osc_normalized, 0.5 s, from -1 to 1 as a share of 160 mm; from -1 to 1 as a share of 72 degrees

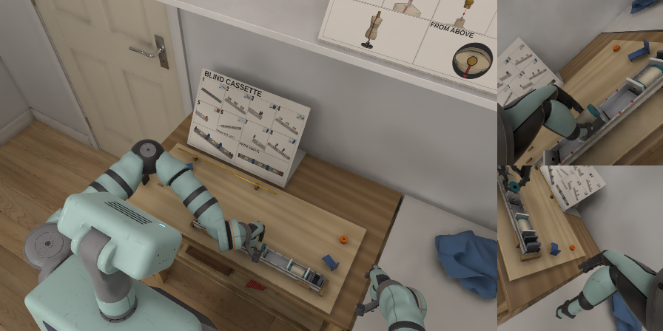R 441 -428 142, 0 -1 -100, 91 42 0, 74, tips 13 -4 104, 17 81 107, 3 83 105. L 440 -96 84, -1 -12 -99, -100 1 1, 11, tips 12 -23 104, 13 -55 105, 6 -38 53. Base. Camera -39 -340 1128, 54 31 -78, 50 -87 0

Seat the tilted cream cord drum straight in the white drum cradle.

[0.000, 0.000, 0.000, 0.000, 0.000, 0.000, -0.83, 0.000, 0.000, 0.000, 0.000, 0.000, 0.000, 0.000, 0.000, 0.000, 0.004, 0.014, -0.098, 0.086, 0.001, 0.001, 1.00, 0.000, 0.000, 0.000, 0.000, 0.000, 0.000, 0.000, 0.000, 0.000, 0.000, 0.000, 0.000]
